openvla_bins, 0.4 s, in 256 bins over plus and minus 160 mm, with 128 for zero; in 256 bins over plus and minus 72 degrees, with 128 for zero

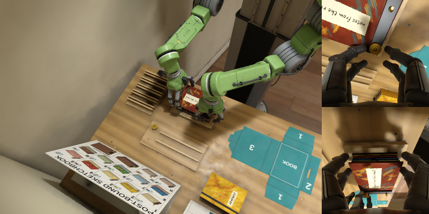R 98 -55 1104, 30 53 79, 48 -80 36, 107, tips 18 -62 147, 18 61 146, -18 63 146, -18 -62 146. L 200 39 1026, 10 45 89, 98 10 -16, 35, tips 18 25 147, 18 -26 147, -18 -25 147, -18 25 147. Base. Camera 1014, -9 -45 -89

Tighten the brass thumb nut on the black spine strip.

128 128 128 128 128 128 216 128 128 128 128 128 128 128 127 129 128 128 128 128 129 131 128 128 128 71 128 128 128 128 128 128 128 128 128 128 128 128 128 128 128
